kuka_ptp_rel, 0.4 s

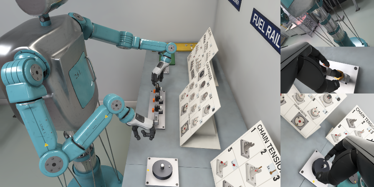R joints 12 25 -30 127 6 -91 38, 400 -171 1022, 0 0 -100, 100 0 0, 22, tips 15 21 124, 15 73 125, 6 43 74. L joints 53 34 -45 41 82 -104 -130, 441 353 961, 0 0 -100, 63 78 0, 28, tips 15 -17 124, 15 -77 125, 6 -44 74. Torso joints 472. Base. Camera 476 -793 1704, -11 80 -58, 99 9 -6

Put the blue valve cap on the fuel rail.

R: GRIP(21.7)
L: PTP_REL {A1 -6.12, A2 8.61, A3 4.57, A4 15.31, A5 7.90, A6 4.72, A7 19.19}
L: GRIP(28.6)
